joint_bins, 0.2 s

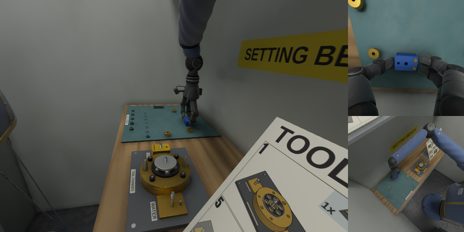R joints 109 21 -117 91 -70 17 88, 834 -80 35, 0 0 -100, 33 94 0, 64, tips 0 -44 171, 15 42 172, -15 43 172. Torso joints 618. Camera 394 -649 328, 49 79 -37, 86 -51 5

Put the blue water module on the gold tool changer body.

126 128 128 128 129 126 128 108 128 128 128 128 128 128 128 128 128 128
